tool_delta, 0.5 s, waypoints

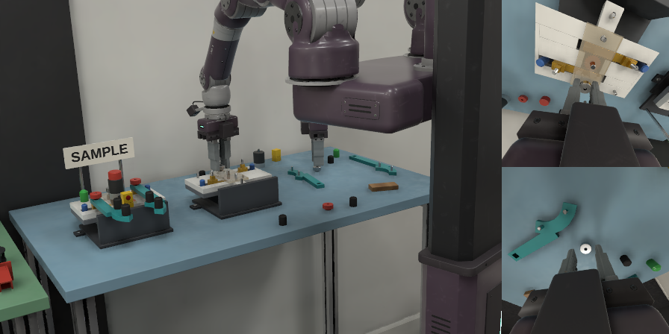R 168 491 1780, 0 100 1, 0 -1 100, 37. L -100 441 1593, -1 100 1, -79 0 -62, 21. Base. Camera 527, -1 27 96, 100 5 0

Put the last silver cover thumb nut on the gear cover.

R500500500 L501499499500500501515 B500500500
